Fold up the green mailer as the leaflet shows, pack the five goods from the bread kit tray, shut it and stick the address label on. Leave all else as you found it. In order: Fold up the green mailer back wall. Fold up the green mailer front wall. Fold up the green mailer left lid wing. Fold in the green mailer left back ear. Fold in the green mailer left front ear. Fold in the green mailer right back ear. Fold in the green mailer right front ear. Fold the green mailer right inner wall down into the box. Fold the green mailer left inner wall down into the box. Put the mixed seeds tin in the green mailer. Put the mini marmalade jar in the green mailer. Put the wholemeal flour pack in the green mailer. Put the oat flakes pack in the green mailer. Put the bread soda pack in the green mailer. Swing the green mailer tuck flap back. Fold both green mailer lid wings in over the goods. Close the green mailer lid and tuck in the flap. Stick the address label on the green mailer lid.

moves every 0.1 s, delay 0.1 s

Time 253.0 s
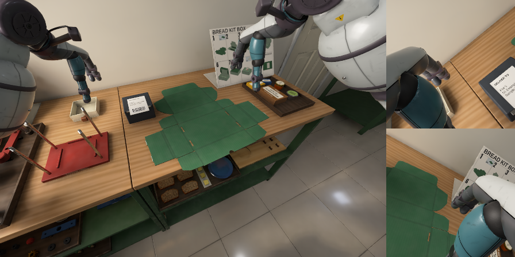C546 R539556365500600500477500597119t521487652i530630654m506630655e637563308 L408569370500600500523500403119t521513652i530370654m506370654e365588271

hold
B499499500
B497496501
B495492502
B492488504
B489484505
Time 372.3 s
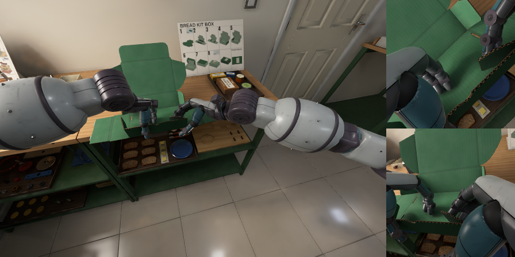C546 R485603357429567479473500596075t521510653i530606655m506606655e637583299 L453610360500600491498491400074t521490654i529397655m506394654e355554275

R501501502 Lm499497501
R507502506 Lt500499499i501497500
R514502511 Li501496500
R520502517 Lm499498501
R523501519 Li501495500
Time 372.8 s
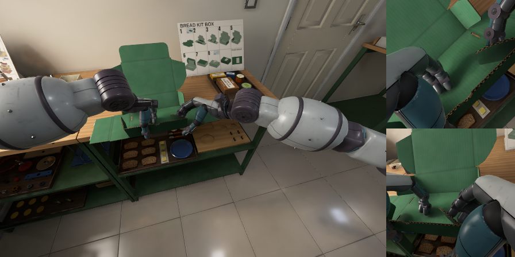C546 R489604359429567479473500596075t521510653i530605655m506606655e639582298 L453610360500600491498491400074t521489653i529397654m506394654e355554275

R527502520
R529502517t500499500i500501500
R532504513500500501500 Li502494501
R533505507500500502500i500502500m500501500e521478481 Lm499499502
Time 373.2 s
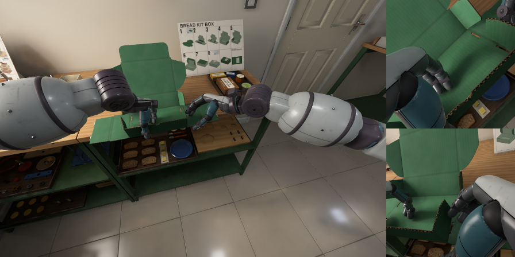C546 R501604366429567479472500596075t521510653i530606655m506606655e646574293 L453610360500600491498491400074t521489653i529397654m506394654e355554275

R533506499501500504500t500496500i500504500m500504500 Lt500500501
R531506490502499506500t500499500i500501500m500501500 Li502493500
R529509482503498508500t500496500i500504500m500504500 Lm499499501
R527510479503498510500t500499500i500501500m500501500 Li501493499
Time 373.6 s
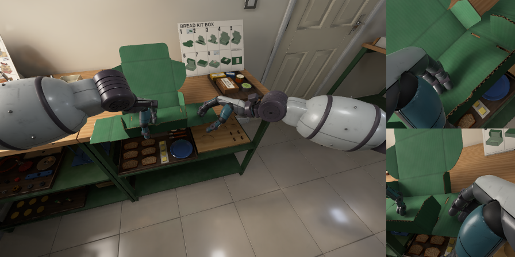C546 R514606362424562480471495596080t521508653i530608655m506608655e656566282 L453611360500600491498491400076t521490654i531395655m506394655e355554275

R522510481502499509500t500495500i500505500m500505500
R517509485502499507500t500493500i500507500m500507500 Lm499500501
R513507489502499506500t500490500i500509500m500509500 Li500497500
R512507490501499506500t500495500i500503500m500501500 Li499498500
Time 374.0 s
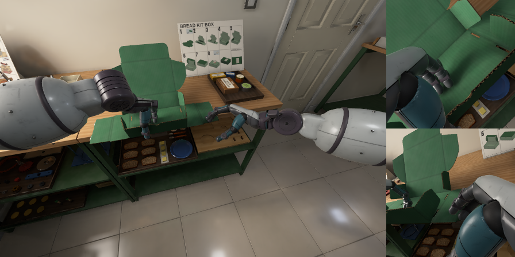C546 R521608356419555482471489595092t521502654i530614655m506614655e661560275 L453611360500600491497491400077t521490654i531392654m505394654e355554275

R509507491501499505500i500501500m500501500e505505485 Lm500500501
R507509493501499505500t500498500i500503500m500503500 Lt500498499
R505509495502499505500t500494500i500507500m500508500e502516486 Li499499500
R505510495502499505500
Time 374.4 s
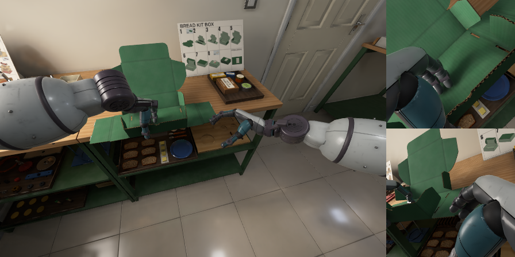C546 R525611352415549482471484594104t521496654i530621655m506620655e663563267 L453611360500600491497491400075t521489653i531392654m505394654e355554275

R505509496502499505500 L498511500i499500501
R506511495502499506500t500498500i500502500m500502500e498528479 Li498500501
R507516495503500508500t500496499i500504500m500505500 Li498500501
R508520494504500509500 Li498500500m501499501
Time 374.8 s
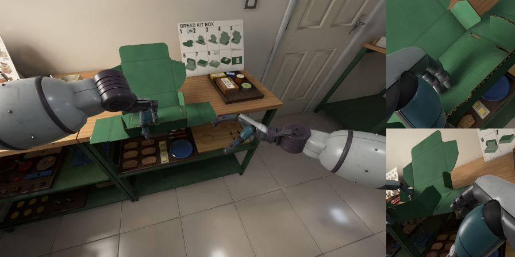C546 R527615350411543483472478593114t521491653i530626654m506625655e663575258 L453611360500600492497492400074t521488653i530393655m505395655e355554275

R509525494504499510500 Lt500501501i498501500
R508527498504499509500t501497499i500502499m500503499
R505529503503499508500e473560472
R501526510502500505500e473550484 Lm502499501
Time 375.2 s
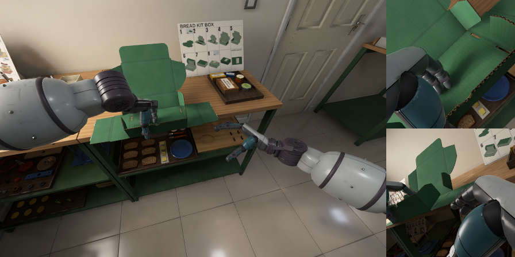C546 R531625348407532485474469592119t521487652i530628654m505629654e655598245 L453611360500600492497492400076t521490653i530393655m505395655e355554275

R498521517501500502500t500499500e476538497 Li499502500
R496512523e481525508
R495507525e483519513
R495503523 Lt500498500
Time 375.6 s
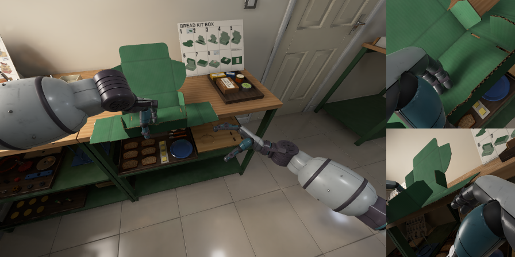C546 R529630356406530485475468591119t521486652i530629653m505630654e646611246 L453611360500600492498492400076t521490654i530393655m506395655e355554275

R495502518 Li498503500
R496501511
hold
R499501502 Lm500498501
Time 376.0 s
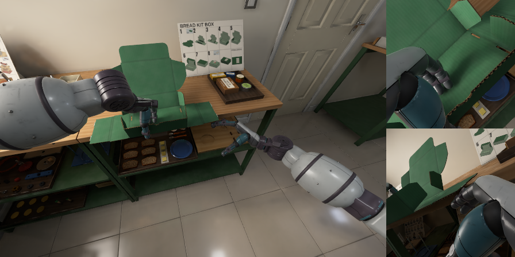C546 R528630361406531485475468591119t521486652i530629653m505630654e644612250 L453611360500600492498492400075t521490653i529394654m506395655e355554275

hold
Li499503500
hold
Lm500497500
R500500501 Lt500499499
R500499501 Li500504500
R500495502 Li500504501m500497501
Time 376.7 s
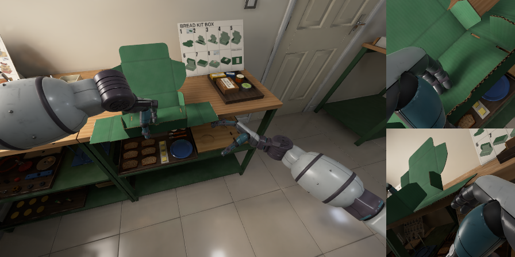C546 R528630361406531485475468591119t521486652i530629653m505630654e644612250 L453611360500600491497491400074t521489653i529394654m506395654e355554275

R500491503500500499500
R500485504502500498500
R499481505503499497500 Lt500500501
R499478506505498496500i500499500
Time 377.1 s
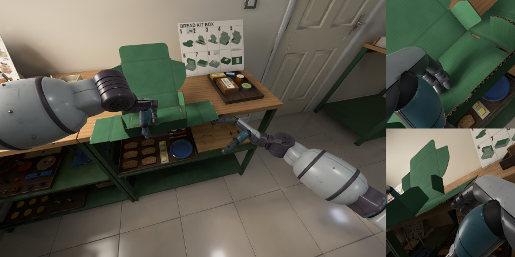C546 R528626361407533486474467591119t521486652i530629653m505630654e645610251 L453611360500600492498492400074t521489653i529394655m506395655e355554275

R499476505506497495500i500499501e512479515 Li501504501
R499478505508497494500i499500500 Li501505500
R497479505510495494500t500501500m500499500
R495481507511494494500t500501500
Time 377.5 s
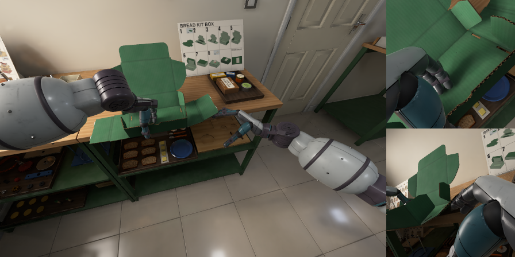C546 R528615363410542485467459585119t521487652i529628654m505630654e650601258 L453610360500600492498492400075t521489653i530394655m506395655e355554275

R494482509511494494500t500502501i501499501m500497501
R493484510511494494500m500498500 Lm499497501
R492485511511493494500t500503501i502498501m500497500
R490486512511492495500 Lm499496501
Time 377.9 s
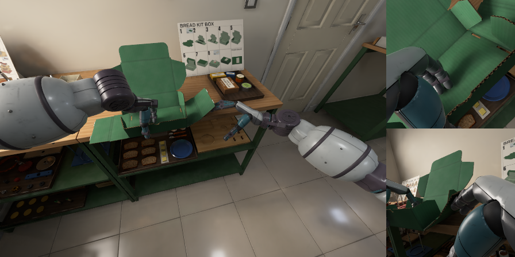C546 R526609366416552485456450575117t522489653i529625655m506627654e648599265 L453610360500600492498492400075t521489653i530394655m506395654e355554275

R489486514511492495500t500503501i501501500e489499525
R488487515511492495500i500500499
R487486515512492495500t500506501i500499500m500498500
R486487513511491495500t500514503i500494502m500495501 Li501505500m498496500
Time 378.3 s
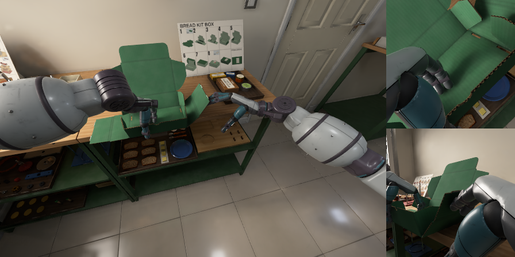C546 R521604372421560485445443560111t522492654i530622655m506626654e643600275 L453611360500600492498492400075t521489653i530394655m506395654e355554275

R485487512510491495500t500521503i500489503m500492501
R486488513510491495500t500521502i500488502m500492501
R486489513510491496500t500519500i500489501m500493500 Lm499497501
R485489513510491496500t500509500i500495500
